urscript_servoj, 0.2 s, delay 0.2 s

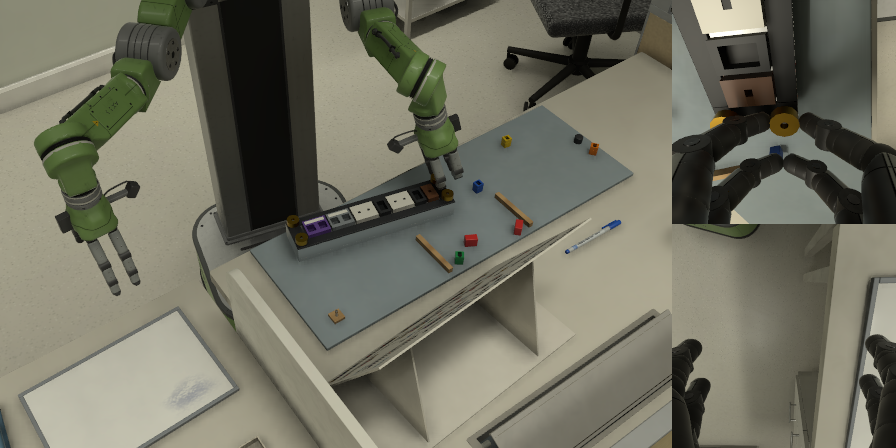R joints 35 -25 86 42 134 128 84, 406 -428 92, 0 0 -100, 97 25 0, 126, tips 18 -74 147, 18 74 147, -18 74 147, -18 -74 147. L joints -5 -37 77 64 31 -129 41, 427 230 70, 3 26 -97, -99 13 0, 21, tips 19 19 146, 18 -18 146, -18 -8 144, -18 7 144. Torso joints 679. Base. Camera 1370 -361 1129, -63 24 -74, 37 93 -2
servoj([0.6162, -0.4409, 1.5043, 0.7262, 2.3432, 2.2392, 1.4675]) # right
rq_move(0) # right
set_thumb([0.018, -0.074, 0.147]) # right
set_index([0.018, 0.074, 0.147]) # right
set_middle([-0.018, 0.074, 0.147]) # right
set_ring([-0.018, -0.074, 0.147]) # right
servoj([-0.0956, -0.6437, 1.3424, 1.1113, 0.5376, -2.2488, 0.7103]) # left
rq_move(212) # left
set_thumb([0.019, 0.019, 0.146]) # left
set_index([0.018, -0.018, 0.146]) # left
set_middle([-0.018, -0.008, 0.144]) # left
set_ring([-0.018, 0.007, 0.144]) # left
set_torso([0.679])
set_base([0.000, 0.000, 0.0000])

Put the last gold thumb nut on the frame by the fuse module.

servoj([0.6166, -0.4433, 1.5057, 0.7279, 2.3433, 2.2393, 1.4669]) # right
servoj([-0.0419, -0.5567, 1.5879, 0.6438, 0.7360, -2.3975, 1.7606]) # left
rq_move(209) # left
set_thumb([0.019, 0.020, 0.146]) # left
set_middle([-0.018, -0.012, 0.145]) # left
set_ring([-0.018, 0.012, 0.145]) # left
set_base([0.000, 0.000, 0.0001])
